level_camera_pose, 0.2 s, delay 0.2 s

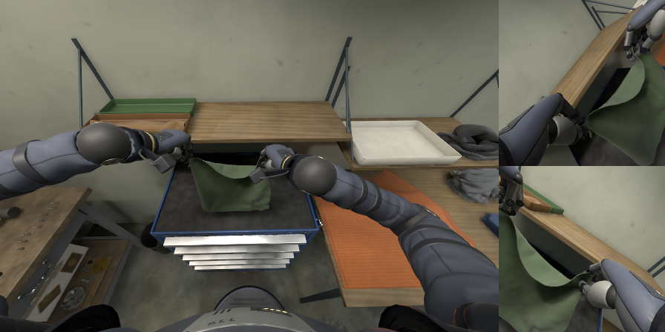R 52 397 337, -19 95 25, -16 -28 95, 0, tips 19 64 116, 24 73 126, 4 43 123, -13 47 121, -28 49 109. L -185 363 347, 3 98 21, -45 21 -87, 0, tips 12 -43 125, 20 -50 126, 5 -52 126, -13 -47 122, -27 -49 109. Base. Head 0 49. Camera 1645, 0 75 66, 100 0 0
R513599334481595525484472595000t500500500i500500500m500500500r500500500l500500500 L454591337503598521455521413000t500500500i500500500m500500500r500500500l500500500 B500500500 E500500

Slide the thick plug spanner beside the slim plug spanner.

R514600334492598519477480595000t498503498i499490498m501499499 L453595338503598518471518406000t506475489i500515494m500508496
